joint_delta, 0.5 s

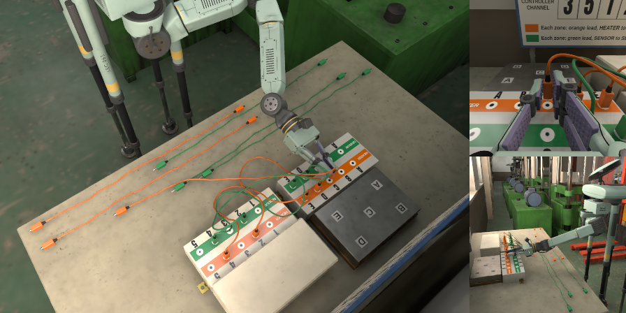R joints -75 107 113 115 18 -38 55, 872 177 106, 99 0 -14, 0 -100 0, 13. Torso joints 616. Base. Camera 1114 -344 1009, -41 32 -86, 60 80 1

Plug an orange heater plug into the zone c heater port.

R501493502497505501501487
